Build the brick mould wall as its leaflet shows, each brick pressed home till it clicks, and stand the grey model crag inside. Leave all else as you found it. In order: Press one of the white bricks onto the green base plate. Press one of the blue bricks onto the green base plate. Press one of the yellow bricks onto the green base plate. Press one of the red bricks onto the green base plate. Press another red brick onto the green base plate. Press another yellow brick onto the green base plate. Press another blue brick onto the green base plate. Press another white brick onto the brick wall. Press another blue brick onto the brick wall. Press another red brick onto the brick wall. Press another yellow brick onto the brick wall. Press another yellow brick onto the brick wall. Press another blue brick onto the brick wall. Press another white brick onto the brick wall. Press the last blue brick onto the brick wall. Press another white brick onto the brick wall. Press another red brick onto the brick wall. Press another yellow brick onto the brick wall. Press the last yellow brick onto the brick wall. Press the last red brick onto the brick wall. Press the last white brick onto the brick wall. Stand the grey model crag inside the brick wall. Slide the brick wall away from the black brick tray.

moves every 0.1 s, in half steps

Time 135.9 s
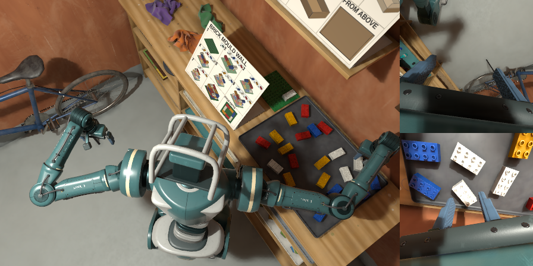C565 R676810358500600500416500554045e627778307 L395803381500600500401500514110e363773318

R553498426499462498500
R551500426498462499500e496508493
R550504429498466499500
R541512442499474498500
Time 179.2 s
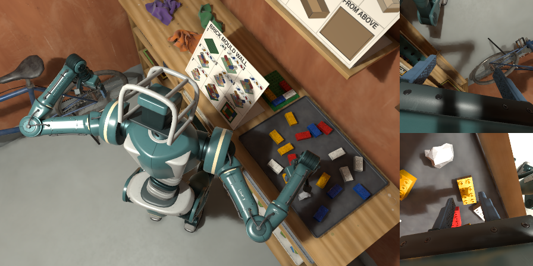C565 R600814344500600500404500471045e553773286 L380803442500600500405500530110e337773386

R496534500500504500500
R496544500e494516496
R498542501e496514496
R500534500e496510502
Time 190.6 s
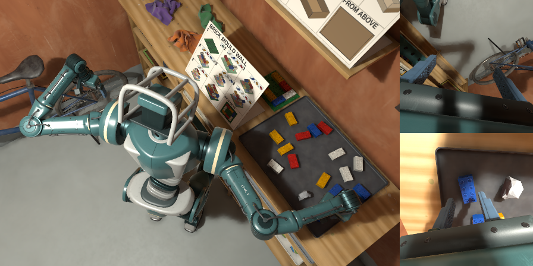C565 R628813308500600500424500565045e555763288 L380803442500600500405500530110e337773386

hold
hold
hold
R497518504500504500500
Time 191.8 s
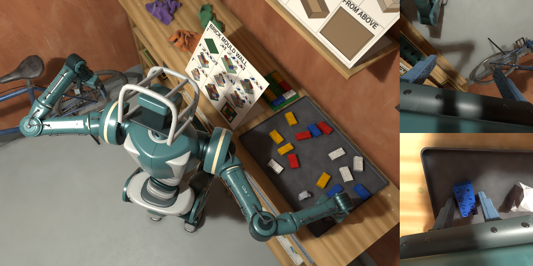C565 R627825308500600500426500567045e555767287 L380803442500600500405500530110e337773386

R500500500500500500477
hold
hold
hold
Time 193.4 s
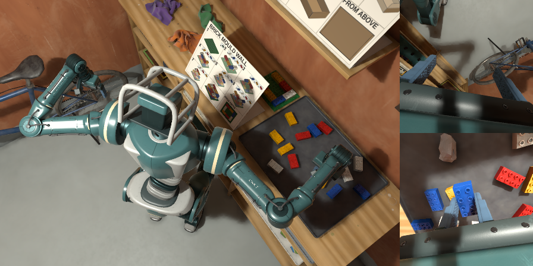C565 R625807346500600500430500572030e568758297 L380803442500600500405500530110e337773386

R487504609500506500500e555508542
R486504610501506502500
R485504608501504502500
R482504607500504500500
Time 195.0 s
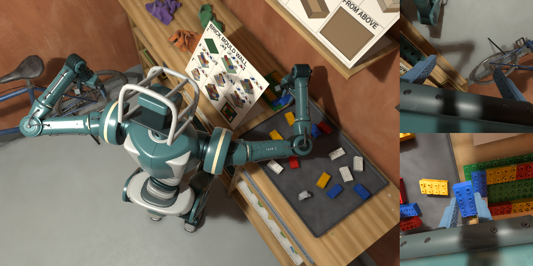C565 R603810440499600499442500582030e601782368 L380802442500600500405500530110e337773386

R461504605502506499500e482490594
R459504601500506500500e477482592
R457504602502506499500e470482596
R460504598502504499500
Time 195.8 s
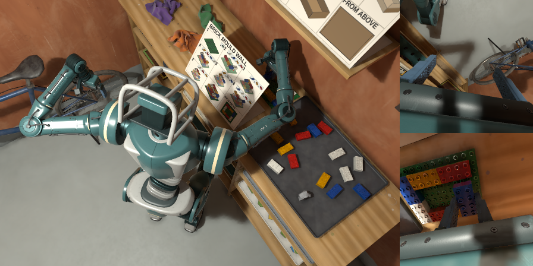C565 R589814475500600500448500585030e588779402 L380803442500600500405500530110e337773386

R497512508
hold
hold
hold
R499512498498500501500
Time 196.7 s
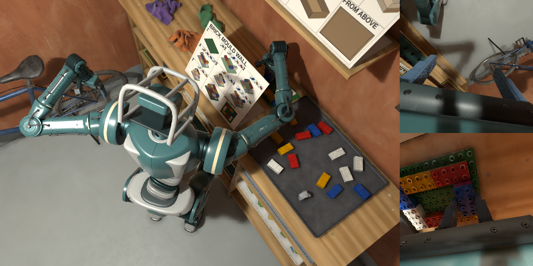C565 R588819475501600499448501585030e588782402 L380803442500600500405500530110e337773386

R502504499
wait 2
R500500500
hold
R500502500
R500510500
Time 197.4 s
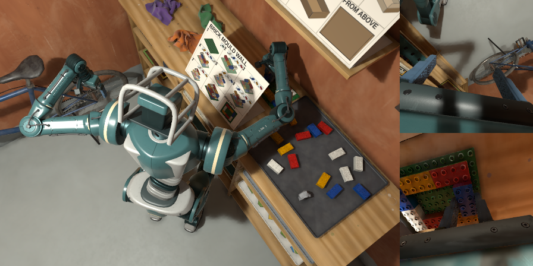C565 R588820475501600499448501585030e588782402 L380803442500600500405500530110e337773386

R499518498
R499518498
R500512500
R500506500
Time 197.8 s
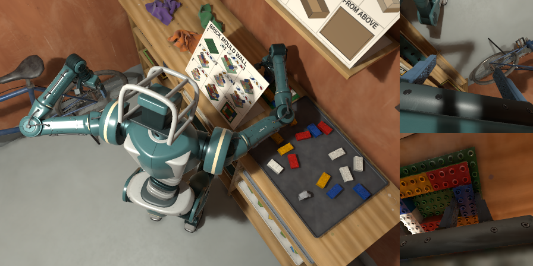C565 R588823475501600499448501585030e588783402 L380803442500600500405500530110e337773386

R500504500
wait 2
R500514500
R500522500
R500530500
R500536500
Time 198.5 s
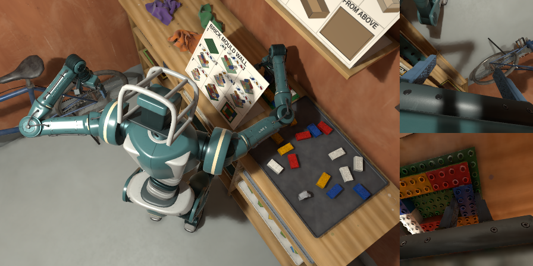C565 R588823475501600500448501585030e588784401 L380803442500600500405500530110e337773386

R500536500
R500528500
R500516500
R500506500
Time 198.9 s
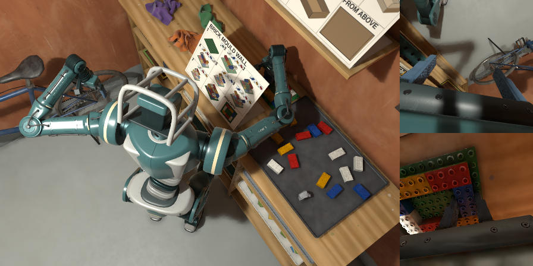C565 R588824475501600500448501585030e588784401 L380803442500600500405500530110e337773386

R500502500
hold
hold
R500502500498500501515
hold
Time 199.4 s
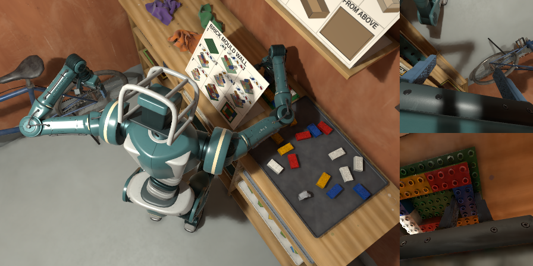C565 R588824475501600499448501585034e588784401 L380802442500600500405500530110e337773386

hold
R499500498500500500500
R499484498
R503456496
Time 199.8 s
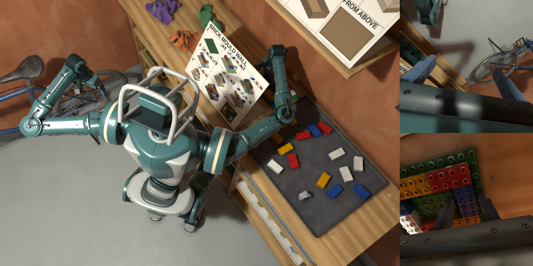C565 R588823475501600499448501585045e588784401 L380802442500600500405500530110e337773386

R511444477500508500500e514472479
R524458441500520500500
R535478413500530500500
R536494402499534503500
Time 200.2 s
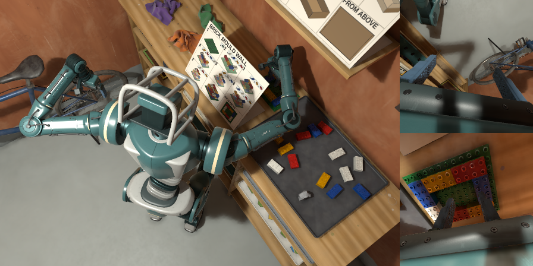C565 R593814464501600500459501591045e594781392 L380802442500600500405500530110e337773386

R534498398499536503500
R529498396498536501500
R523496394498534501500
R519496394499534503500
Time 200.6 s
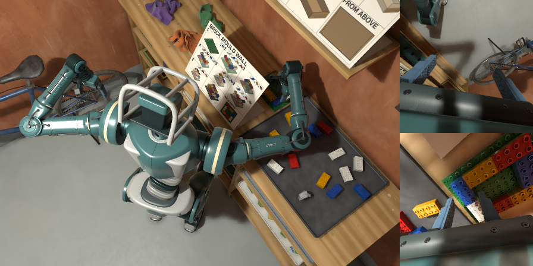C565 R599814442501600499484501599045e600781370 L380803442500600500405500530110e337773386

R515496392499536503500
R510496390500536500500
R504496391500536500500
R497494392499536503500
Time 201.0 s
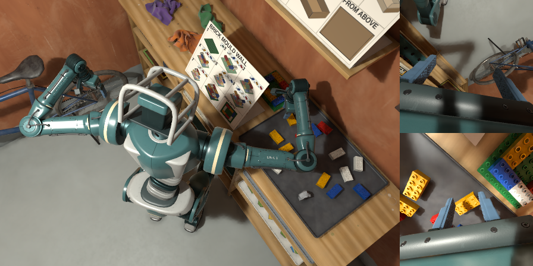C565 R602813419501600500510500600045e601777346 L380803442500600500405500530110e337773386

R492494390499536503500
R487496393498534501500e461466390
R480496394498534501500e450470391
R476494394501536502500e438472394
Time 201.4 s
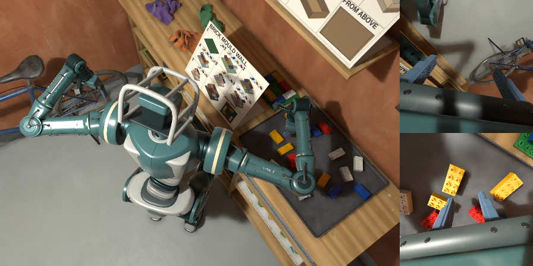C565 R599812396500600500535500594045e592769322 L380803442500600500405500530110e337773386

R472494395501536502500
R467496398498536501500
R462496401498534501500
R460496402498534501500e403492417
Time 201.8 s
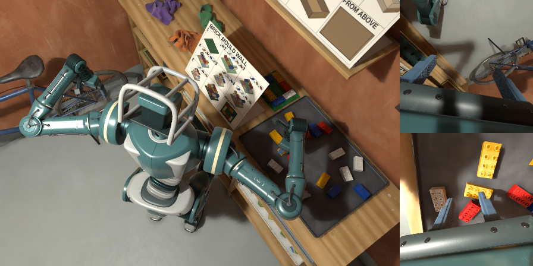C565 R593811374500600500558500581045e575764301 L380803442500600500405500530110e337773386

R462502416500528500500e408504432
R471514436500520500500e424508451
R481516462501510502500
R492510484
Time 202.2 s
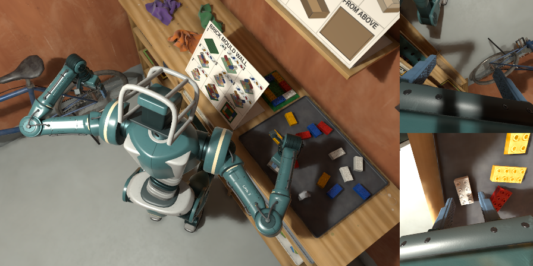C565 R586813360500600501570499571045e559765290 L380803442500600500405500530110e337773386

R498502496498500501500
hold
hold
R502518499
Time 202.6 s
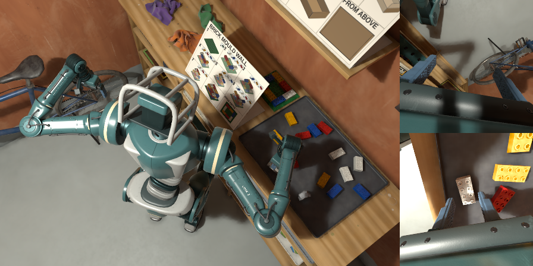C565 R586813359500600500570500571045e559765289 L380803442500600500405500530110e337773386

R502534499
R500544500
R500542500
R500534500
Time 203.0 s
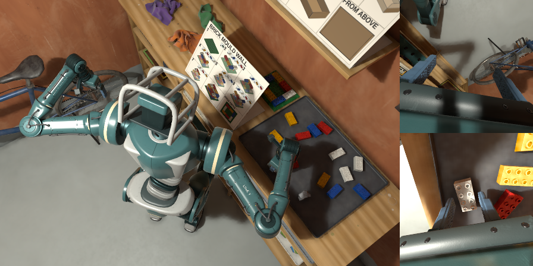C565 R586822359500600500570500571045e558765289 L380803442500600500405500530110e337773386

R500520500
R500510500e502508499
hold
hold
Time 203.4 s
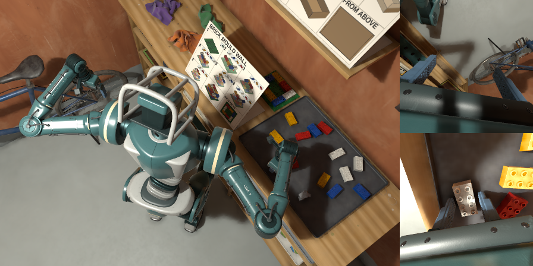C565 R586825359500600500570500571045e559766289 L380802442500600500405500530110e337773386

R499500498500500500477
hold
R500500500
hold
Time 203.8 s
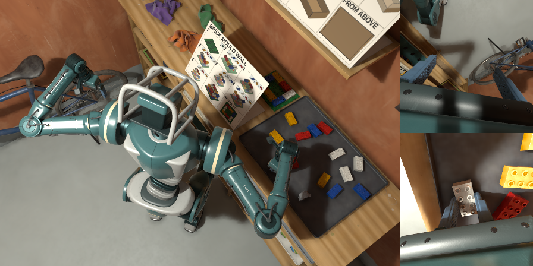C565 R586825359500600500570500571031e558766289 L380803442500600500405500530110e337773386

hold
hold
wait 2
R500468500
R500438500
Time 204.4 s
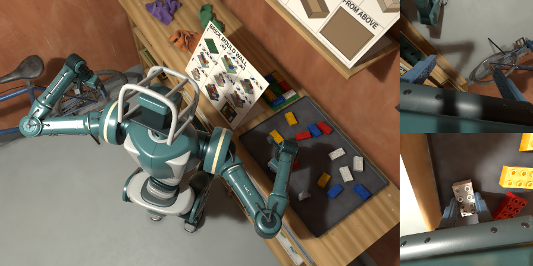C565 R586822359500600500570500571030e558765289 L380802442500600500405500530110e337773386

R500424500e501494502
R500430500e507498505
R501456502e506496504
hold
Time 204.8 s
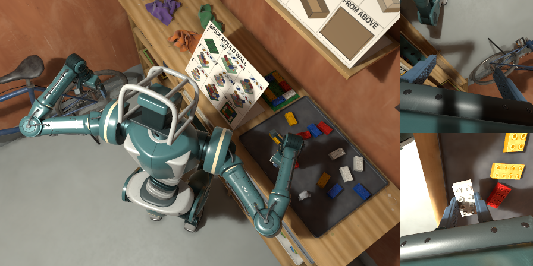C565 R586809359500600500570500571030e559764290 L380803442500600500405500530110e337773386

hold
hold
B498498505
B492493518
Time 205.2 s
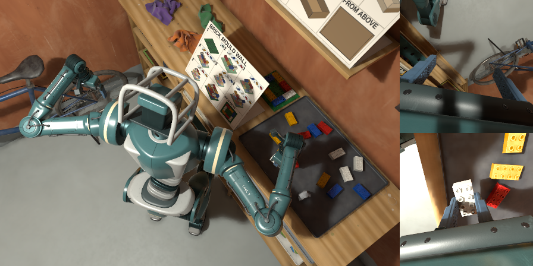C565 R586808360500600500570500572030e559764290 L380803441500600499404500530110e337773385

B484486536
B478480551
B474476561
B475476561
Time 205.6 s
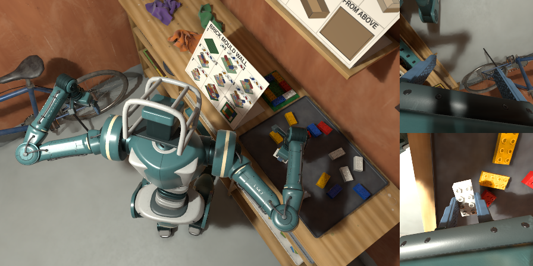C565 R591809367500600500558500582030e574764293 L375803415500600500401500514110e341773357

B478479554
B483484540
B491492521
hold
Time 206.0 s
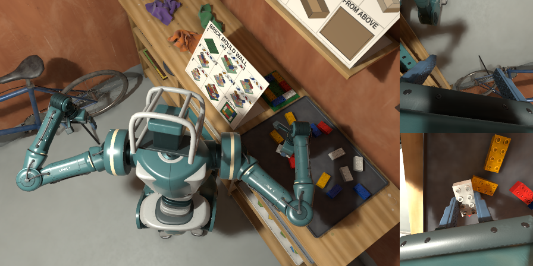C565 R594809372500600500549500587030e586764298 L374802398500600500400500504110e347773332

hold
hold
hold
hold
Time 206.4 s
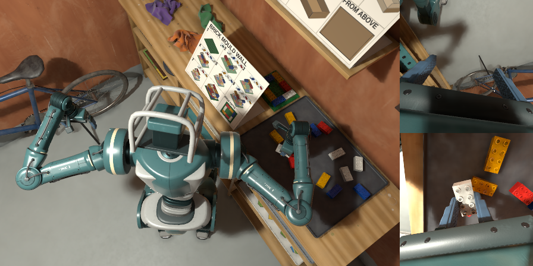C565 R594809372500600500550500587030e586764298 L374803399500600500400500505110e347773333

R503500505500498500500
R517500531500490500500
R535502560500480500500
R546504585500474500500
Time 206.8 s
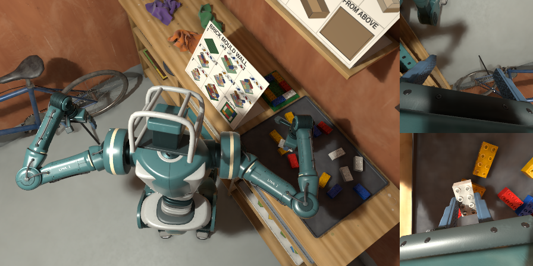C565 R599809381499600500541501591030e592763304 L374803399500600500400500505110e347773333

R549504598500470500500e573508595
R544504603502468498500e566518605
R538504609502468498500
R529502611502468498500
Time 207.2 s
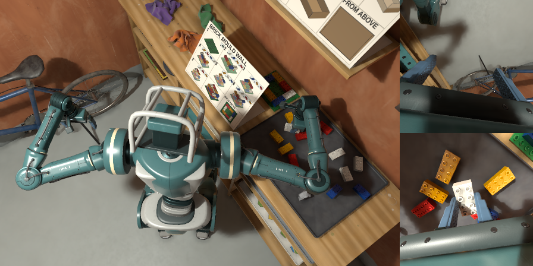C565 R607809403499600500519501598030e605766326 L374803399500600500400500505110e347773333

R519502612502468498500
R507504613502468498500
R497504615500466500500
R484502613500466500500
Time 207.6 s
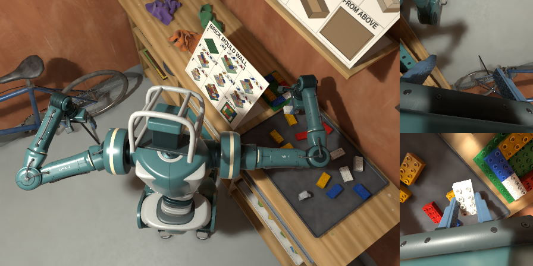C565 R608810424499600499498501600030e612772351 L374803399500600500400500505110e347773333

R474502611502468498500
R463502608502468498500
R454502603502468498500
R445502599502468500500e470516602
